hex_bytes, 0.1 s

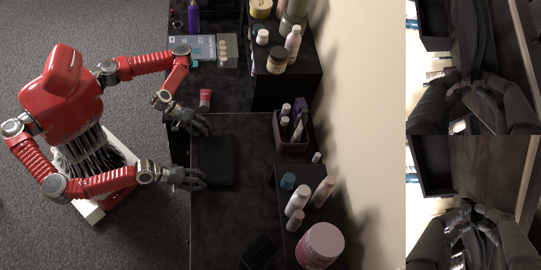R -10 1252 620, 89 45 3, -45 89 -2, 4, tips 18 -10 147, 18 10 147, -18 12 146, -18 -10 146. L 9 1252 860, 80 46 -39, -41 89 20, 8, tips 18 13 146, 18 -11 146, -18 -11 147, -18 11 147. Camera 1300, 0 83 56, 100 0 0

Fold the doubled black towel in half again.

8007F97FA800800800E608007D580280082A8028008358058007C78057FB7F4807800800800DB77FF8347FD8007C88058007D480080082B800
